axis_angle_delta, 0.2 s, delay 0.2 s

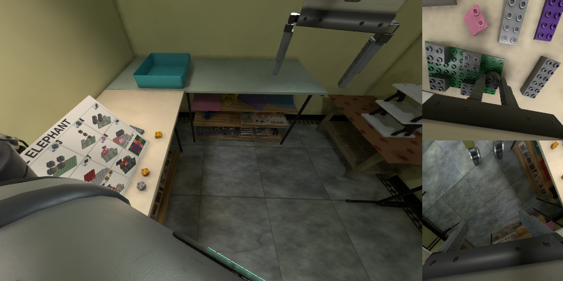R 444 -24 1219, 0 0 -100, 0 100 0, 110. L 72 707 810, 0 0 -100, 91 42 0, 30. Base. Head 25 50. Camera 110 32 1346, 58 27 -77, 42 -91 0

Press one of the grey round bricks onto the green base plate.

right position: 0.0 0.0 0.0
left position: 0.2 -0.1 0.0; rotation: -0.02 0.31 0.95 0.3; gripper: 2.0
base: 0.0 0.0 0.0
